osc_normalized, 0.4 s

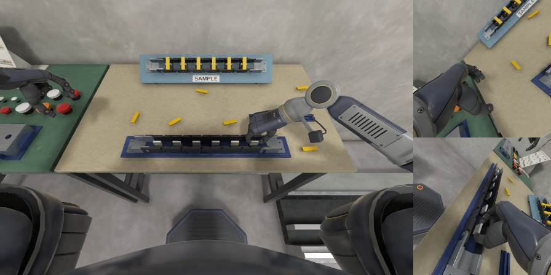R 386 -172 893, 0 1 -100, 2 100 1, 13, tips 16 27 124, 16 66 125, 6 45 63, -10 43 56, -22 42 51. L 433 436 1032, 0 0 -100, -98 17 0, 64, tips 15 -7 125, 24 -86 126, 6 -86 126, -10 -40 66, -21 -40 59. Base. Head 0 58. Camera 101 1 1372, 53 0 -85, 0 -100 0

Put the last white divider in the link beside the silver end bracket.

[0.000, 0.000, -0.006, 0.000, 0.000, 0.000, 0.64, -0.006, -0.066, 0.013, -0.008, 0.075, 0.013, 0.000, 0.000, 0.000, 0.000, 0.000, 0.000, 0.000, 0.000, 0.000, 0.000, 0.000, 0.000, 0.000, 0.000, 0.000, -0.34, 0.000, 0.000, 0.000, 0.000, 0.000, 0.000, 0.000, 0.000, 0.000, 0.000, 0.000, 0.000, 0.000, 0.000, 0.000, 0.000, 0.000, 0.000, 0.000, 0.000]
